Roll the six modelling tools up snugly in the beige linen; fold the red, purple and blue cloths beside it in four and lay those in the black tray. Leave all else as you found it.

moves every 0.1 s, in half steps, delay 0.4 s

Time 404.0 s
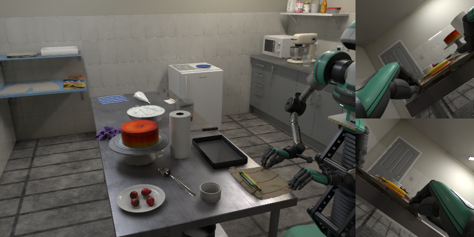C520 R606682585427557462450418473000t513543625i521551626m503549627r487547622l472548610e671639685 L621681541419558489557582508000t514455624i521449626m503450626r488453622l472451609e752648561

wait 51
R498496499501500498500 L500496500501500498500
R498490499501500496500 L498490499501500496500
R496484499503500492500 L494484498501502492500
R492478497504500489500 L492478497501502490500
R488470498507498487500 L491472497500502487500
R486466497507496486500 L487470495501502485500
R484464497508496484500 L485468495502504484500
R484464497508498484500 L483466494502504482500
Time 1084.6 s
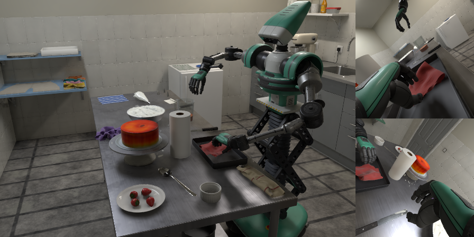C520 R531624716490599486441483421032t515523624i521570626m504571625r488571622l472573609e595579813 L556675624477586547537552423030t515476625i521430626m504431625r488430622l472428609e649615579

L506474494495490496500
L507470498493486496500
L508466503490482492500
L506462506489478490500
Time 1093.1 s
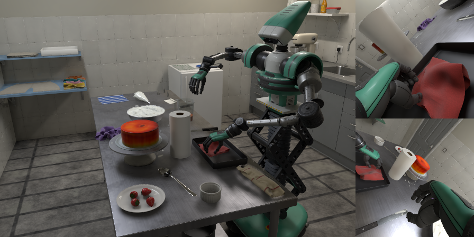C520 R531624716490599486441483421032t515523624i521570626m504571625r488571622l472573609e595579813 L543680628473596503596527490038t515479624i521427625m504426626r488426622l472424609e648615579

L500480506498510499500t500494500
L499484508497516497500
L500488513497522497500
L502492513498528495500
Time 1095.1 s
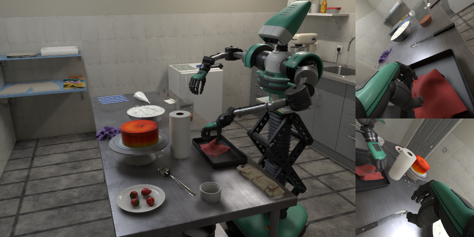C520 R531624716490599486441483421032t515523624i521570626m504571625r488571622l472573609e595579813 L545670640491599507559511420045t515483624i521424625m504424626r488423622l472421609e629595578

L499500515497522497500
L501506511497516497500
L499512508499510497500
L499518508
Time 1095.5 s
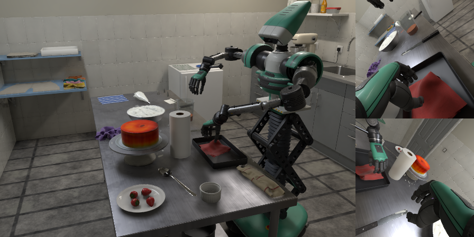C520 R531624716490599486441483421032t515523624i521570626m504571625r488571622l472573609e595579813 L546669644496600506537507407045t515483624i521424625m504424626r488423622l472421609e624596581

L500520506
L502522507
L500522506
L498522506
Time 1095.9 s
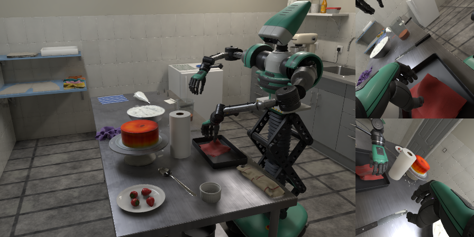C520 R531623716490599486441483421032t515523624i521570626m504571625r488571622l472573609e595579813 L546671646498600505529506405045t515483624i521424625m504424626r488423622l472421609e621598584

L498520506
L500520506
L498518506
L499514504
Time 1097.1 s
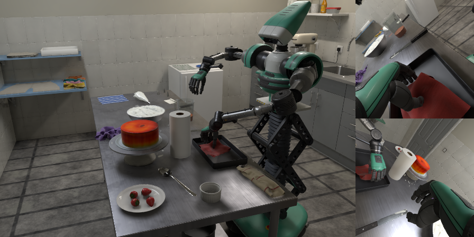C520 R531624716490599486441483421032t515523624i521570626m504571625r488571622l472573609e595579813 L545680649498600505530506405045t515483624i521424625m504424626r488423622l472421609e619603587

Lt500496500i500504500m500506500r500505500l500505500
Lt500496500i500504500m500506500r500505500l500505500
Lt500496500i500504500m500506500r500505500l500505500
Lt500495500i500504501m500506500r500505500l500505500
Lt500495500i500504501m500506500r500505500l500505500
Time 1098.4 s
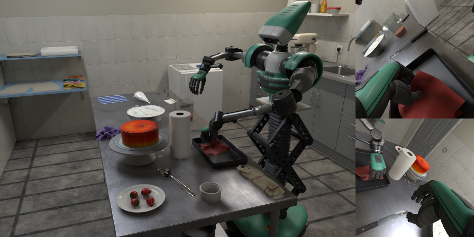C520 R531624716490599486441483421032t515523624i521570626m504571625r488571622l472573609e595579813 L545680649498600505530506405008t515467625i521442626m504446626r488442622l472441609e619603587

Lt500494499i500507498r500505500l500505500
Lt500493498i499505498m501504498r500505500
Lt501485495i499508497m501506497
Lt501479493i498511496m501508496
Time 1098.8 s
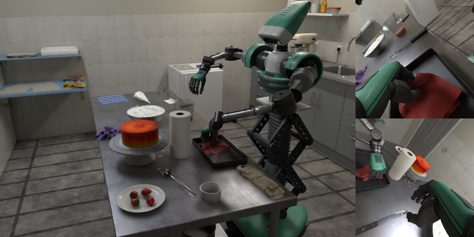C520 R531624716490599486441483421032t515523624i521570626m504571625r488571622l472573609e595579813 L545680649498600505530506405001t515465625i522447626m503450627r487448622l472448609e619603587

Lt502478492i498512495
hold
hold
hold
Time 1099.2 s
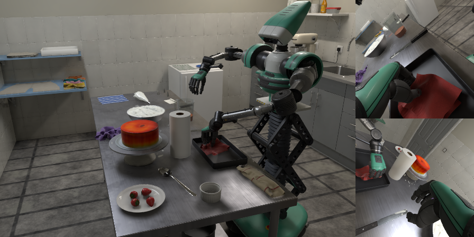C520 R531624716490599486441483421032t515523624i521570626m504571625r488571622l472573609e595579813 L545680649498600505530506405000t515464625i521449626m504450627r487453622l472451609e619603587

L500496500
L501490498
L501480496e500482494
L501470496
L503456492
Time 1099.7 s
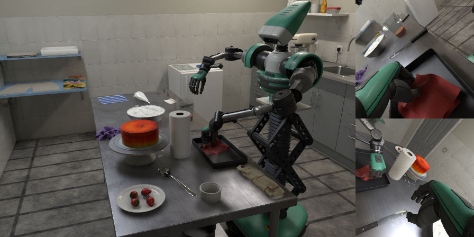C520 R531624716490599486441483421032t515523624i521570626m504571625r488571622l472573609e595579813 L545680649498600505530506405000t515464625i520449626m504450627r487453622l472451609e619602587

L504446489502498501500
L503434486506496502500
L505430485508496503500
L507426481508496503500
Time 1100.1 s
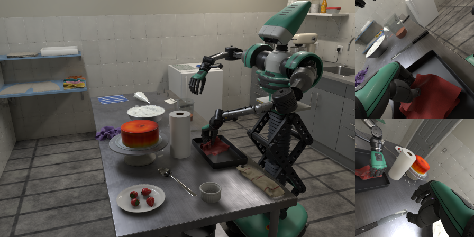C520 R531624716490599486441483421032t515523624i521570626m504571625r488571622l472573609e595579813 L546674648498600505530506405000t515464625i520449626m504450627r487453622l472451609e620599585

L507422479509494503500e530470474
L507420479511494504500e532470475
L506416477511492504500e533472478
L505414474511492504500
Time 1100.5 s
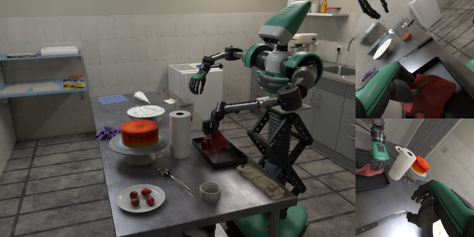C520 R531624716490599486441483421032t515523624i521570626m504571625r488571622l472573609e595579813 L546662645496600509532510406000t515463625i520449626m504450627r487453622l472451609e625594580

L505412472513490505500
L506414470513490505500
L506412470513490505500
L505412472513490505500e532476488
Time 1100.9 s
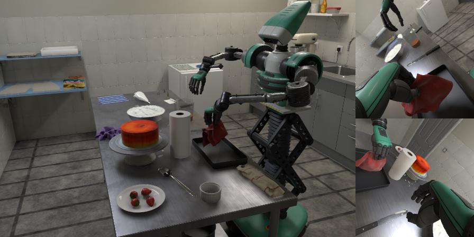C520 R531623716490599486441483421032t515523624i521570626m504571625r488571622l472573609e595579813 L547645641492598516536518409000t515464625i520449626m504450627r487453622l472451609e633588575

L505412474511490504500
L501416477511490506500
L500418481511490506500
L501418485509490505500
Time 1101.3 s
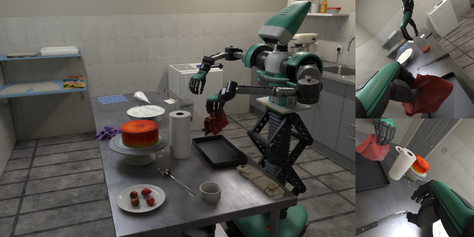C520 R531623716490599486441483421032t515523624i521570626m504571625r488571622l472573609e595579813 L548624634486596525543529414000t515464625i520449626m504450627r487453622l472451609e641584572

L501420490509492503500
L501428492508492503500e507480498
L498438493505494504500e507480498
L498456495503496503500
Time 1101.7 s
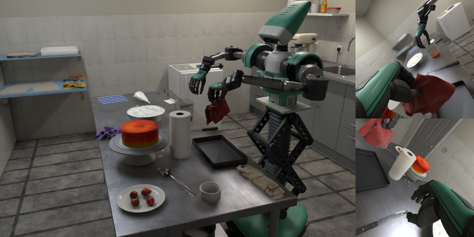C520 R531624716490599486441483421032t515523624i521570626m504571625r488571622l472573609e595579813 L548608631481593530547536419000t515464625i520449626m504450627r487453622l472451609e646580570

L499470496504496501500
hold
hold
L500500500
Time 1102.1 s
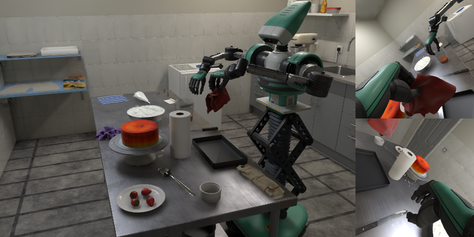C520 R531624716490599486441483421032t515523624i521570626m504571625r488571622l472573609e595580813 L548594629477591533550541424000t515464625i520449626m504450627r487453622l472451609e647577570

hold
hold
hold
hold
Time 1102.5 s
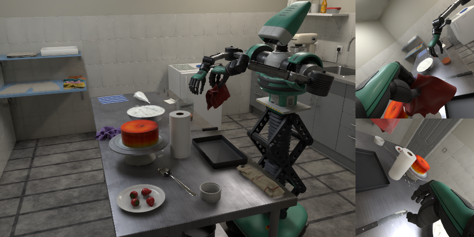C520 R531624716490599486441483421032t515523624i521570626m504571625r488571622l472573609e595579813 L548592629476591534551542425000t515464625i520449626m504450627r487453622l472451609e648577570

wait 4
R501498498499500497500t500498500i500502500m500502500r500502500l500502500 L502498501500504500500
R500498494495502496500 L502498501497508501500
R502496488490504492500 L504500501496514501500
R501496484486506487500 L505500504496520501500
R502494482481506483500 L503496503494526500500
R503494478479508480500 L503494503491530501500
R502494475479508480500 L505494504491530501500
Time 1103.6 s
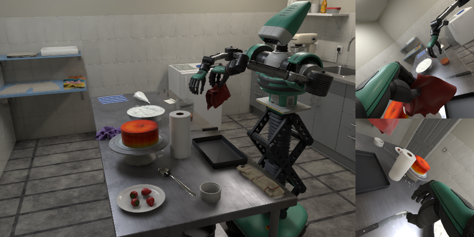C520 R531623714493598483440482422036t515522624i521572626m504572625r488572622l472575609e595580813 L549591629478591534546541421000t515464625i520449626m504450627r487453622l472451609e646577570

R502494475477508480500 L507496504494530500500
R502494475477508481500 L505496504494530500500
R501494477477508480500 L503496503491532501500
R504494476477508480500 L502496505491532501500e460486518
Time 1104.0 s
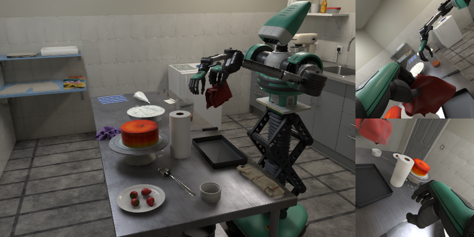C520 R532622709504595469433480428036t515522624i521572626m504573625r488573622l472575609e593584812 L550591629484593533529537412000t515464625i520449626m504450627r487453622l472451609e639577572

R504494476477508480500 L504498506491530501500
R504494476477508481500 L504496506491530501500
R504496476477508480500 L505498504492532499500
R504494476479508480500 L502496505492532499500
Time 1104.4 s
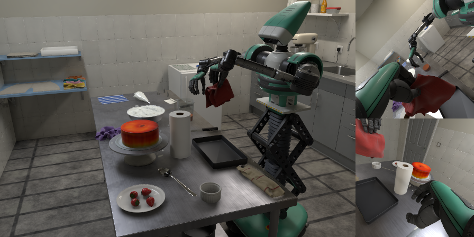C520 R533620703517586452425479437036t515521624i521572626m504573625r488573622l472575609e592587811 L551590630491595531506531405000t515464625i520449626m504450627r487453622l472451609e631575575

R503494473479508480500 L502496505491530501500
R503494473477508480500 L504496506491530501500
R505496474477508480500 L507496504491530501500
R506496477477508481500 L507496504491532501500
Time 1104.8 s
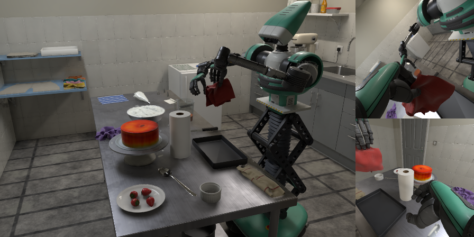C520 R534619697525574438419481444036t515521624i521572626m504573625r488573622l472575609e591590810 L552590631497596526484526405000t515463625i520449626m504450627r487453622l472451609e624574579

R506496477477508481500 L505496504491532501500e470484526
R504496476477508480500 L504496506491530501500
R505496474479508480500 L506496506491530501500
R507498475479508480500 L507498504492530499500
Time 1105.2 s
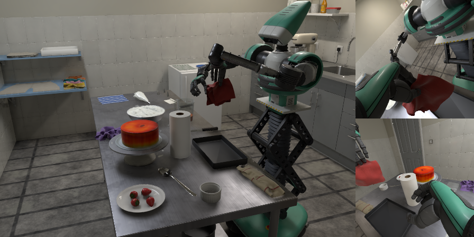C520 R535617692531561427414484451036t515521624i521572626m504573625r488573622l472575609e590595808 L553589632501598521465520409000t515463625i520449626m504450627r487453622l472451609e617572584

R507496473477508480500 L507498504492532499500e477484524
R507498473477508480500 L506498506491532501500e485460525
R505498474479508482500 L506496506493530502500e494436523
R506498477481508483500 L505496504493526502500e498432525
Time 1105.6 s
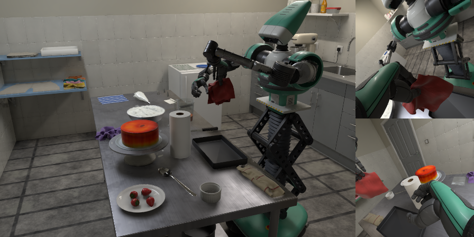C520 R536616686534544417410490458036t515521624i521572626m504573625r488573622l472575609e590599806 L555588632504599515446515418000t515463625i520449626m504450627r487453622l472451609e612569589

R505494480484508486500 L505494504493522502500e500442523
R505498485489504490500 L503500503496516501500e499458521
R503498491492502493500 L502500501498512499500e498470518
L500498500
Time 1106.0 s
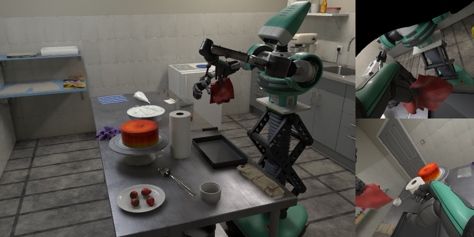C520 R537615680533525409407497465036t515521624i521572626m504573625r488573622l472575609e589605804 L556588633506599509429510431000t515463625i520449626m504450627r487453622l472451609e610559594

hold
hold
hold
hold
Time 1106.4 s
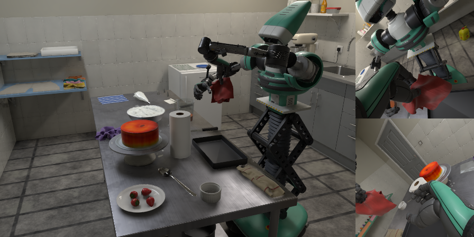C520 R538614678533517407406500467036t515521624i521572626m504573625r488573622l472575609e589607803 L556588633507600506423509437000t515463625i520449626m504450627r487453622l472451609e610552598

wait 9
R501500498t500501500i500499500m500499500l500499500
R501500492498498499500t500503500i500498500r500497500l500497500
R501500485496494499500t501508499i500495499m500498499
R498500474497488497500t500502500i500499500m500499500r500498500
R494498462497484497500t500506499i500496500m500497500
R494500449495478496500t499498500i500501500m500499500
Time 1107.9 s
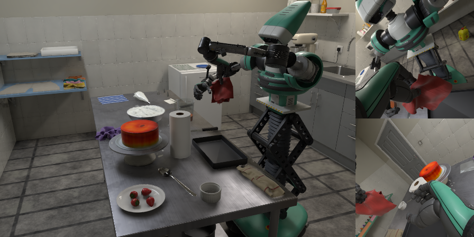C520 R538614678533518407406500467035t515522624i521572626m504572625r488572622l472574609e589608802 L556588633507600506423509437000t515463625i520449626m504450627r487453622l472451609e610552598

R495502441493474496500m500499500
R496500437491474495500
R497500435493474496500
R499502436493474496500
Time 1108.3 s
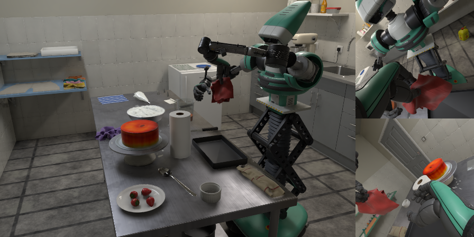C520 R538614672542514410409501458026t515528624i521568625m504570625r488570622l472572609e585618793 L556588634507600506423509437000t515463625i520449626m504450627r487453622l472451609e610552598

R501502441494476498500
R504500451494482498500
R508498458496488499500
R515500467499494497500
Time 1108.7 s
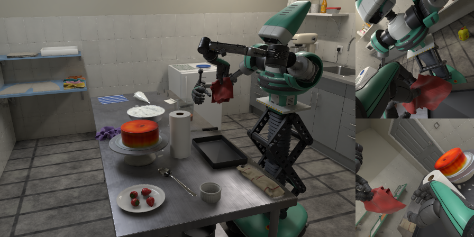C520 R537614659559508420420501441030t515525624i521570625m504570625r488570622l472572609e579627775 L556588633507600506423509437000t515463625i520449626m504450627r487453622l472451609e610552598

R519500475500498500500e493498489
R520500479500500500500
R520500479
R519500481
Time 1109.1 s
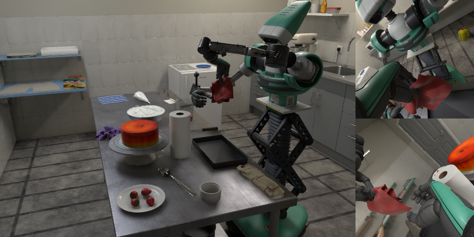C520 R539614649569504428428500431030t515525624i521570625m504570625r488570622l472572609e576629765 L556588633507600506423509437000t515463625i520449626m504450627r487453622l472451609e610552598

R516500484
R510500489
R507500492
hold
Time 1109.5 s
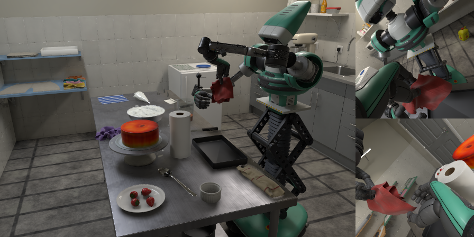C520 R543615644569503428428500431030t515525624i521570625m504570625r488570622l472572609e576629763 L556588634507600506423509437000t515463625i520449626m504450627r487453622l472451609e610552598

hold
R500498500
hold
Rt500501500i500498500m500497500r500497500l500497500
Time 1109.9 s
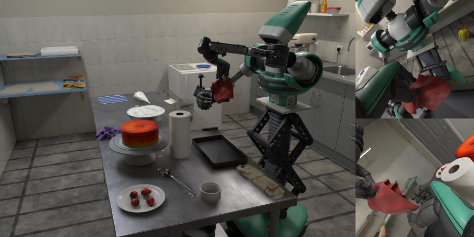C520 R545615642569503428428500431030t515525624i521570625m504570625r488570622l472572609e576629763 L556588633507600506423509437000t515463625i520449626m504450627r487453622l472451609e610552598

Rt500503500i500496500m500495500r500495500l500495500
R501498498m500495500r500495500l500495500
R501498498500498500500t500503500i500496500m500495500r500495500l500495500
R501498498t500503500i500496500m500495500r500495500l500495500
R501498498i500496500m500495500r500495500l500495500
R501498498t500503500i500496500m500495500r500495500l500495500
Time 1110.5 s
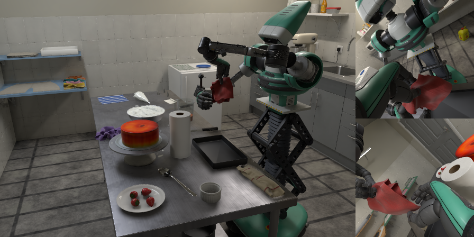C520 R545615642569503428428500431024t515527624i521566625m504565625r488566622l472567609e576629763 L556588633507600506423509437000t515463625i520449626m504450627r487453622l472451609e610552598

R501498498t500503500i500496500m500495500r500495500l500495500
Rt500503500i500496500m500495500r500495500l500495500
Rt500503500i500496500m500495500r500495500l500495500
Rt500504500i500496500m500495500r500495500l501495500
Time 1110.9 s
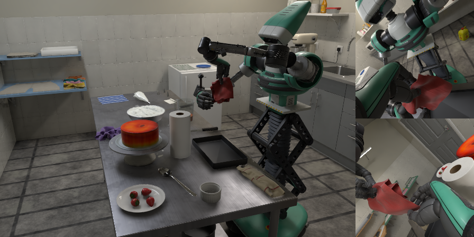C520 R545614641570503429429500430016t515530624i521562625m504560625r488560622l472562609e575629762 L556588633507600506423509437000t515463625i520449626m504450627r487453622l472451609e610552598

Ri500496500m500495500r500495500l501495500
Rt500504500i500495500m500495500r500495500l500495500
Rt500504500i500495500m500495500r500495500l500496500
Rt500504501i500495500l500497500
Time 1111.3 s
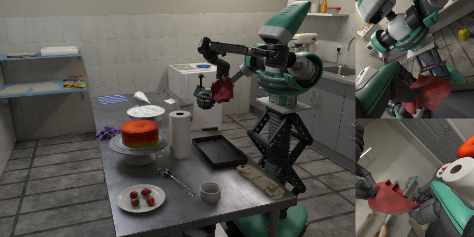C520 R545614641570503429429500430007t515533624i521557625m504554625r488554622l472556609e575629762 L556588633507600506423509437000t515463625i520449626m504450627r487453622l472451609e610552598

Rt500504500i500495499
Rt500506500i500495499
Rt500508499
Rt500506499i499497499m500498499
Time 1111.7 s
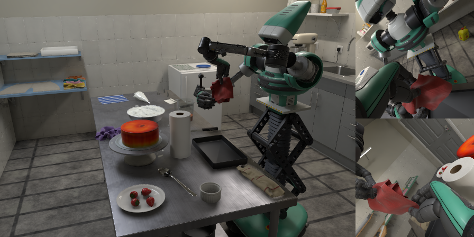C520 R545614641570503429429500430000t515537624i521552626m504548626r487548622l472550609e575629762 L556588633507600506423509437000t515463625i520449626m504450627r487453622l472451609e610552598

Rt501512496i499492498m501496498
Rt502518493i498488496m501494497
Rt502521492i498487495m501494496
hold
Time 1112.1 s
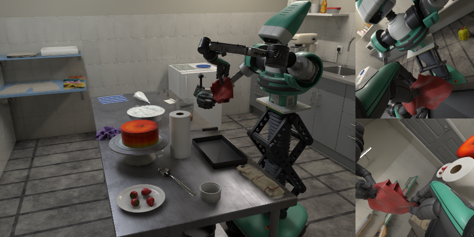C520 R545614641570503429429500430000t515539626i522552626m504548626r487547622l472549609e575629762 L556588633507600506423509437000t515463625i520449626m504450627r487453622l472451609e610552598

hold
hold
hold
hold
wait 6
